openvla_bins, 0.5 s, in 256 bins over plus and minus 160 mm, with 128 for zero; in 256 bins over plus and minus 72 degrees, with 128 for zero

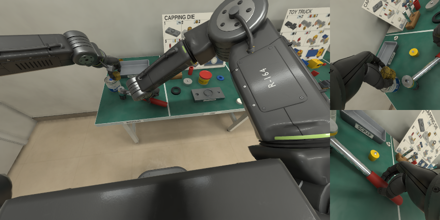R -75 -58 581, 0 55 84, 27 -80 53, 19, tips 13 22 104, 20 53 105, 6 53 104, -9 36 47, -18 35 43. L -230 -165 525, -14 49 86, -30 81 -51, 18, tips 12 -18 104, 13 -60 106, 6 -38 53, -8 -36 47, -18 -34 44. Base. Camera 491, 0 -55 -84

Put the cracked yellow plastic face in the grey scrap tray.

128 128 128 128 128 128 12 128 128 128 128 128 128 128 128 128 128 128 128 128 128 128 128 103 146 133 131 127 9 128 128 128 128 128 128 128 128 128 128 128 128 128 128 128 128 128 128
